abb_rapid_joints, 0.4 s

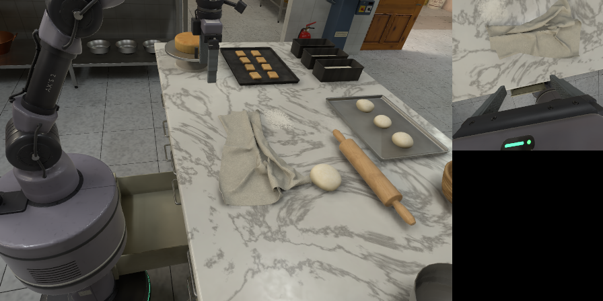R joints 76 22 60 -41 120 -26, 148 -460 1154, 0 -2 -100, -100 1 0, 110. Torso joints 28. Camera -628 -283 1533, 72 -24 -65, -25 -97 9
MoveAbsJ [75.5,21.8,60.1,-40.9,119.8,-26.0], vmax, fine, tool0;
g_MoveTo 110.0;
Set_torso [27.7];

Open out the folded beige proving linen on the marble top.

MoveAbsJ [70.9,31.1,56.0,-34.2,108.2,-15.6], vmax, fine, tool0;
